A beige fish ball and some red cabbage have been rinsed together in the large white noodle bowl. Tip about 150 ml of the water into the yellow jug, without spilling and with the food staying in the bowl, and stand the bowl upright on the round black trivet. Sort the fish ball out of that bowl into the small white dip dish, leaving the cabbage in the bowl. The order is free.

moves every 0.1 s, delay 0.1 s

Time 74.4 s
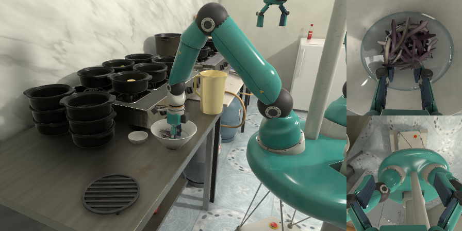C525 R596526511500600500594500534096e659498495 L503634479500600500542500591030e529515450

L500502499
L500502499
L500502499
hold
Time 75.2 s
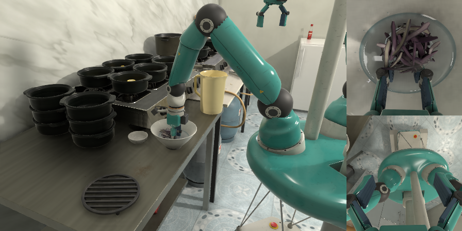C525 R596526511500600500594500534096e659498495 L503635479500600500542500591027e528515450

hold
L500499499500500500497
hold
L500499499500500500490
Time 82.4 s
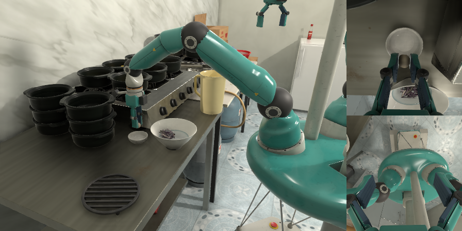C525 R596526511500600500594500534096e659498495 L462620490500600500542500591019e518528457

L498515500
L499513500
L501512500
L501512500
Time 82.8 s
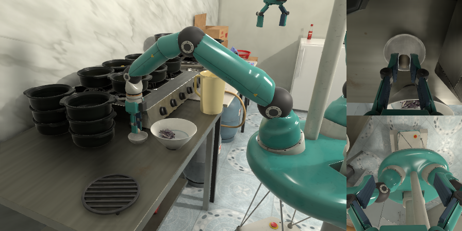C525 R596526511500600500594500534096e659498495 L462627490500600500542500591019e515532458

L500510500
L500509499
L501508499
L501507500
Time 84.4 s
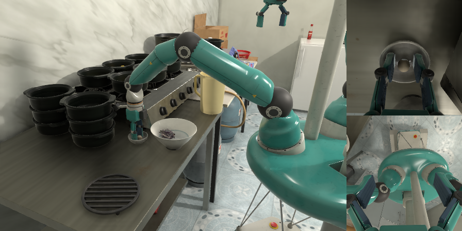C525 R596526511500600500594500534096e659498495 L462635490500600500542500591032e513536460

hold
L500496499
L500493499
L501489500
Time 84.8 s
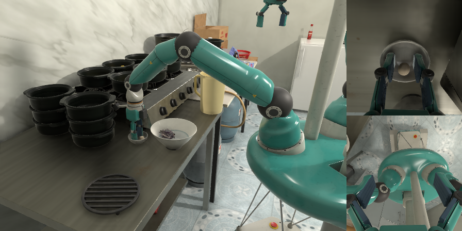C525 R596526511500600500594500534096e659498495 L462634490500600500542500591032e513536459

L501485500
L500481499
L500479499
L500481499
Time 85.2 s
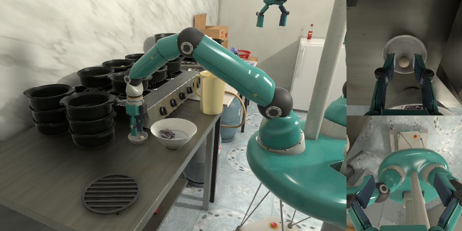C525 R596526511500600500594500534096e659498495 L462627490500600500542500591032e515532459

L500484498
L501488499
L500491500
hold
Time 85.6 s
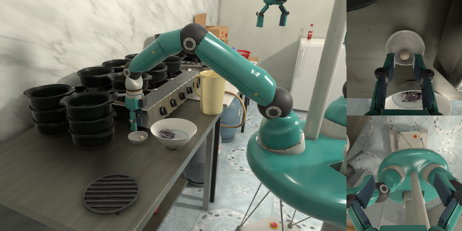C525 R596526511500600500594500534096e659498495 L462621490500600500542500591032e517529458

hold
hold
hold
L501497499
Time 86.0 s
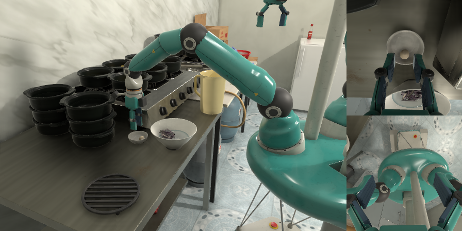C525 R596526511500600500594500534096e659498495 L462621490500600500542500591032e517529458

L502495498
L502492496501500500500
L503490494502500499500
L503487492503500498500
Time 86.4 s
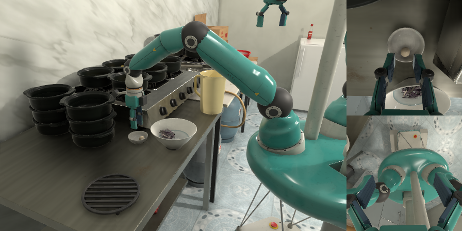C525 R596526511500600500594500534096e659498495 L462619489500600501542499591032e518528457

L504486491504500498500
L505487489505499498500
L506489487505500498500
L507492484507500497500
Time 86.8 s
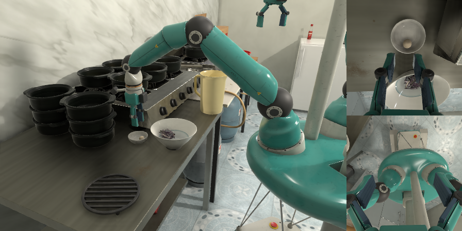C525 R596526511500600500594500534096e659498495 L464613484503600507542492590032e520524452

L509494482508500496500
L511495480509500495500
L513495480510500495500
L514496479511500495500
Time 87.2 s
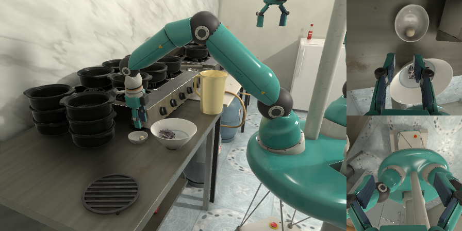C525 R596526511500600500594500534096e659498495 L469611476509598520541478589032e523520445

L515496479511500495500
L515497479510500495500
L515498480509500496500
L515500482509500496500
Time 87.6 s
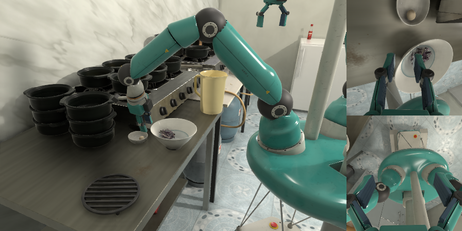C525 R596526511500600500594500534096e659498495 L475610467516592535539461584032e526518438

L516501484508500496500
L516503486506500497500
L517504487506500497500
L516505488505501497500
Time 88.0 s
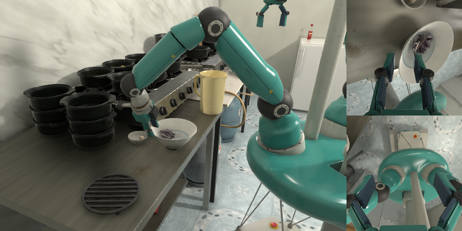C525 R596526511500600500594500534096e659498495 L482611460520587546536450579032e527517433

L513505490504501498500
L511504493503500498500
L509502494502500498500
L506501496502500499500
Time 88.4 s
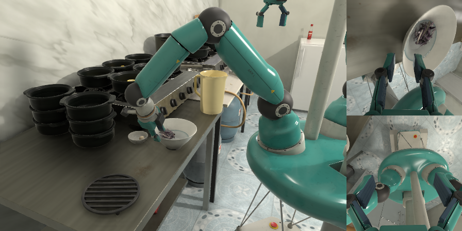C525 R596526511500600500594500534096e659498495 L488614456523583551535444575032e528517431

L504501497
hold
hold
hold
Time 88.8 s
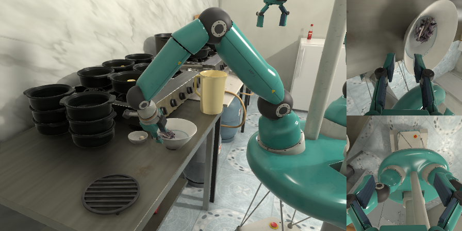C525 R596526511500600500594500534096e659498495 L489614455524582552535443574032e528517430

L500500501
L501502501500500500497
L502504503
L502506504500500500494
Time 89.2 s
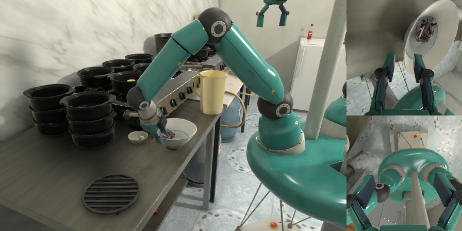C525 R596526511500600500594500534096e659498495 L489615456524582552535443574032e527517430

L502507505
L503508505500500500497
L504509506
L504510507
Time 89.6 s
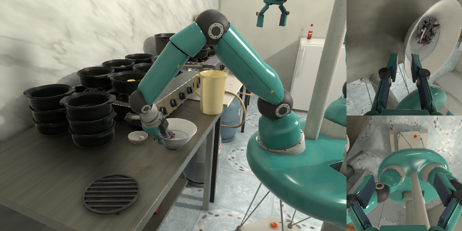C525 R596526511500600500594500534096e659498495 L490619458524582552535443574023e526519430

L503510507
L503510506500500500496
L503508505
L502506504
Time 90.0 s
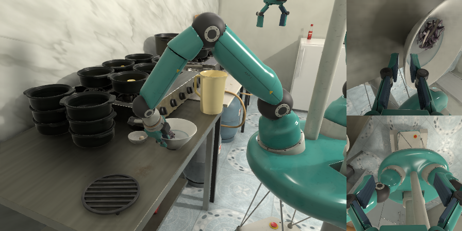C525 R596526511500600500594500534096e659498495 L492624461524582552535443574019e524520431

L501504503
L501502502
L501501501
hold
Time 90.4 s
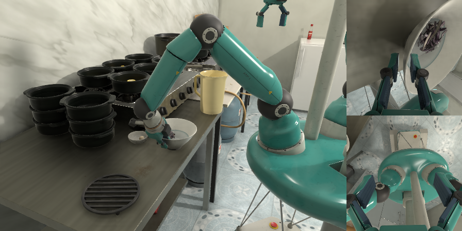C525 R596526511500600500594500534096e659498495 L492626462524582552535443574019e523521432

hold
L500498500500500500481
hold
hold
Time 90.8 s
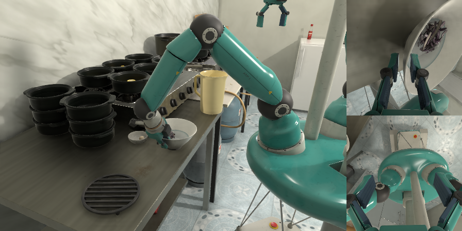C525 R596526511500600500594500534096e659498495 L492626462524582552535443574019e523521432

hold
hold
hold
hold
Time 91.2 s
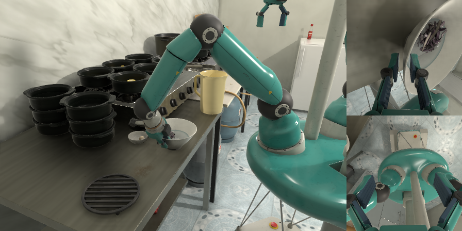C525 R596526511500600500594500534096e659498495 L492626462524582552535443574015e523521432

hold
hold
hold
hold
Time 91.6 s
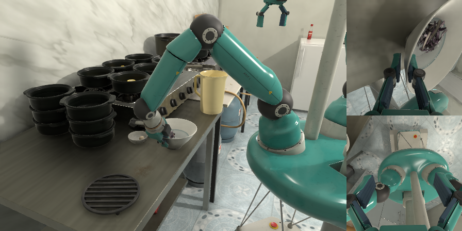C525 R596526511500600500594500534096e659498495 L493626462524582552535442574010e523521431

hold
hold
hold
hold
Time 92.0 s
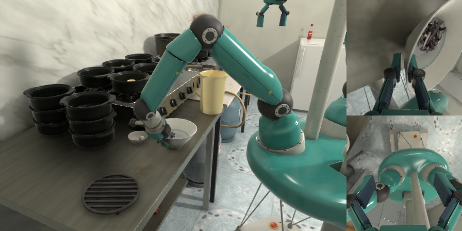C525 R596526511500600500594500534096e659498495 L493626462524582553535442574010e523522431

hold
hold
L500499500
L500497500
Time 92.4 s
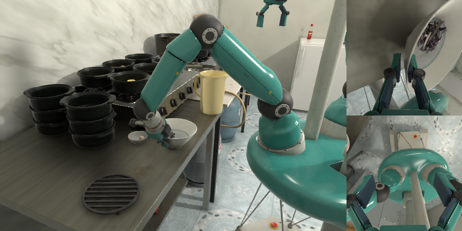C525 R596526511500600500594500534096e659498495 L493626462524582553535442574010e523522431

L500495500
L500493500
L500491500
L500490500
